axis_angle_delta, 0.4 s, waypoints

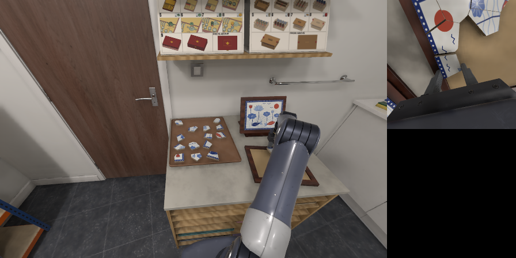R 557 -372 861, 0 0 -100, -99 16 0, 47. Base. Camera 27 144 1492, 77 -7 -63, -10 -100 0

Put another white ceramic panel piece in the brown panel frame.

position: 0.0 -0.2 -0.8; gripper: 3.7
base: 0.0 0.0 0.0
